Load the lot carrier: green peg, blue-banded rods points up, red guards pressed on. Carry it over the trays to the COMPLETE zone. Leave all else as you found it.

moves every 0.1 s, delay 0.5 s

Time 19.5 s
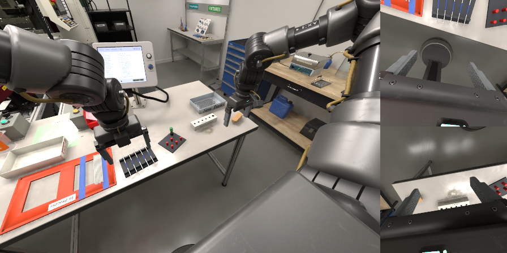C544 R554607369500600500414500448110e597507335 L453598317500600500586500552110e425494268

hold
R500498500 L500498500
R500492500e500492500 L500492500e500492500
R500484500e500484500 L500484500e500484500
R500476499e500477500 L500476499e500477499
R500471499e500474498 L500471499e500474498
R500470499e500473498 L500470499e500473497
R500473500e500475499 L500474500e500475499
R500477500e500477500 L500477500e500477500
R499479500e500478501 L500479500e500478501
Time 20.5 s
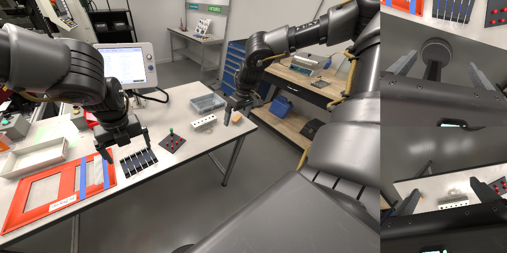C544 R554606369500600500414500448110e597506335 L453597317500600500586500552110e425494268

R499478500e500477501 L500478500e500477500
R500476500e500476500 L500477499e500476500
R500475500e500476500 L499476499e500476500
R500477499e500477501 L500477499e500477501
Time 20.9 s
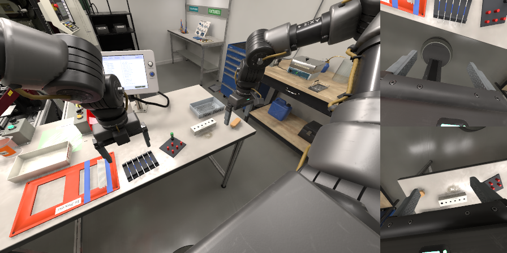C544 R554604369500600500414500448110e597505335 L454596318500600500586500552110e425493268

R500483499e500480503 L500483500e499480503
L500491500
hold
hold
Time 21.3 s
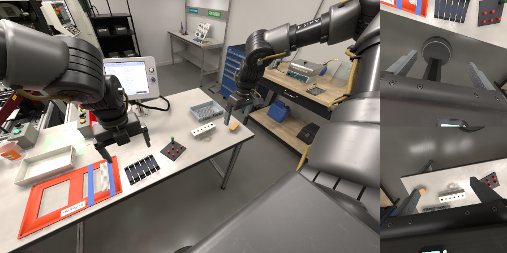C544 R554605369500600500414500448110e597505334 L454596317500600500586500552110e425492267

hold
L500499500
hold
hold
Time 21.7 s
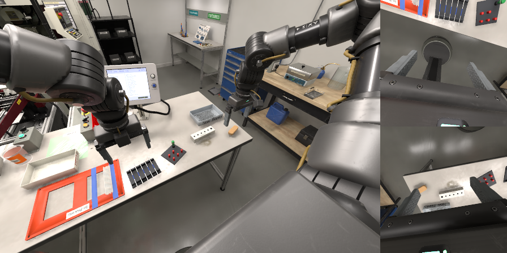C544 R554607369500600500414500448110e597507336 L454598318500600500586500552110e425494269

R501499500
R505499501
R510499501501499501500
R515500501
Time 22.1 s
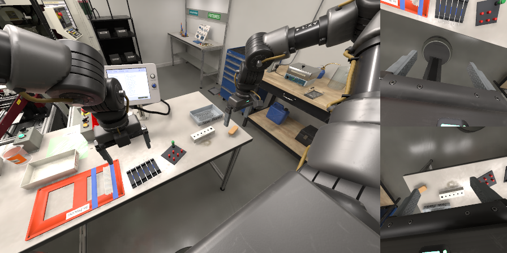C544 R554607369500600500414500448110e597507335 L453598317500600500586500552110e425494268

R519500500501499501500e516502491
R522501499501498501500e518502489
R525502498502498502500e522504486
R527504497502497502500
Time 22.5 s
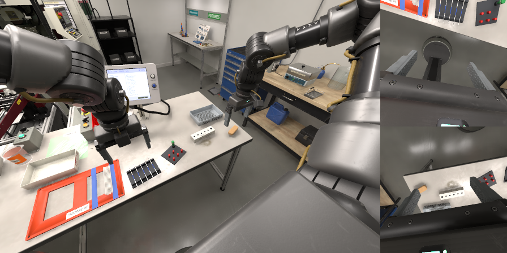C544 R554606369500600500414500448110e598507335 L454598318500600500586500552110e425494268

R528506495501496503500
R529510492501495503500e530515483
R527514490500494504500
R524518488500493504500
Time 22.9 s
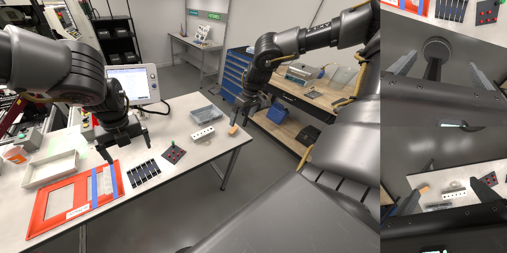C544 R561607369498600501415499447110e604508332 L453598318500600500586500552110e425494268

R520522486500491505500
R515526483500489506500
R508529481499487507500e527537486
R500532480499485508500e523542490
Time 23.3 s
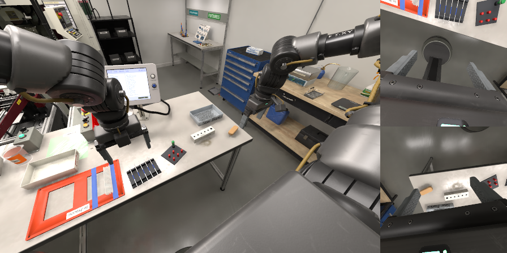C544 R572609368494600503418497443110e615512325 L454598318500600500586500552110e425494268

R492535479499483508500e519546494
R483537479499480509500e515549498
R475536479500478509500e508549503
R466535479501475510500e503550507
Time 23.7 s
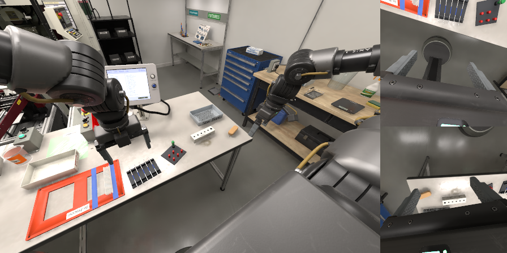C544 R580617362487599502426491434110e626522319 L453598318500600500586500552110e425494269

R460533479502472510500e496547513
R454529480503470510500e489546517
R452525480504469509500e484541522
R449521481505467509500e478537525
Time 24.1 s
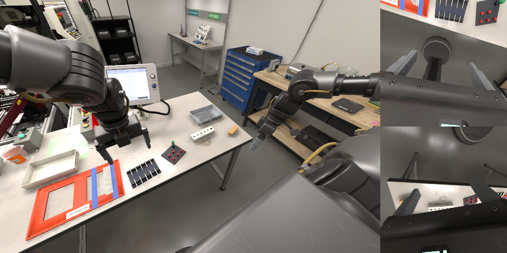C544 R578630355476597497443483419110e634539316 L453598318500600500586500552110e425494269

R449516483507465508500e474528528
R451513484508464507500e468524531
R454509485509463506500e467516531
R458505487510463505500e463509532
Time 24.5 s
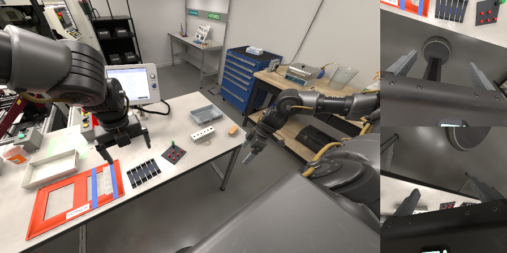C544 R564643347466593488478480405110e633557320 L453598318500600500586500552110e425494268

R463503490511463504500e463502531
R468501493512464503500e461496530
R474499495512465501500e461492528
R479497499512466500500e461486526
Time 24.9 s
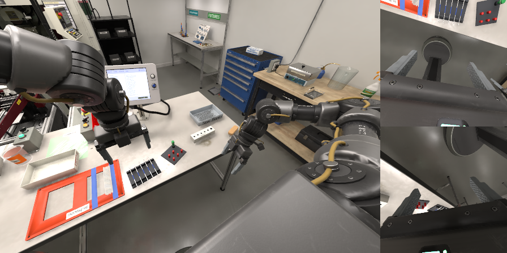C544 R545650340464591479524488404110e623569331 L453598317500600500586500552110e425494268

R484495502512467499500e464480523
R488494506512469498500e466477520
R493493508512472497500e467476517
R496493509511474496500e470476514
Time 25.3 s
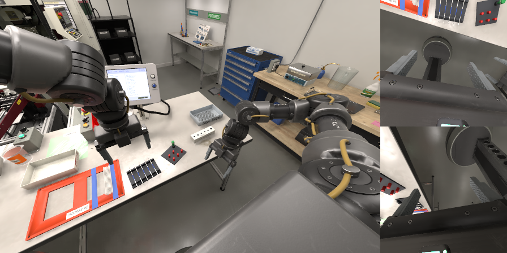C544 R530652336470592476568503426110e609571343 L453598318500600500586500552110e425494268

R499492511511476495500e472475511
R501492512510479495500e475475509 Le500500501
R502491513509482495500e477477506
R503492512508484495500e482477505
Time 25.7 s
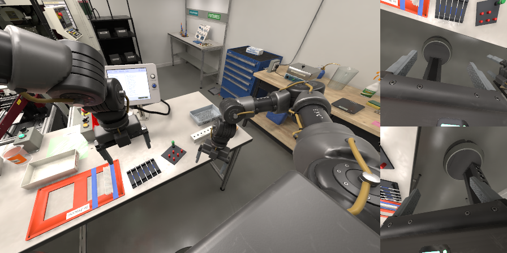C544 R523650337480596480592511463110e595565352 L454598318500600500586500552110e425494268

R503492511507486496500e485481503
R503494509505489496500e487485502
R502494508504492497500e490489501
R502496505503495498500e494492501
